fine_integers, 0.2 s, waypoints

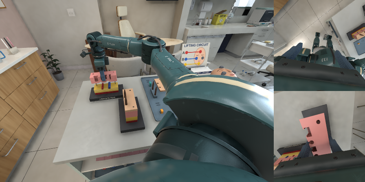R 585 -385 1024, 0 0 -100, 75 -66 0, 56. L 257 130 1387, 0 0 -100, 0 -100 0, 110. Base. Head -52 40. Camera 82 -67 1375, 47 -60 -64, -79 -62 0
58533,-38484,102402,28626,12881,-13,5598,25737,13048,138734,31405,17,5,11000,0,0,0,-9063,6970

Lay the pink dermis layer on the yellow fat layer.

58532,-38483,101802,28621,12878,-8,4199,25702,13075,138739,31402,17,9,11000,-3,10,0,-9059,6970
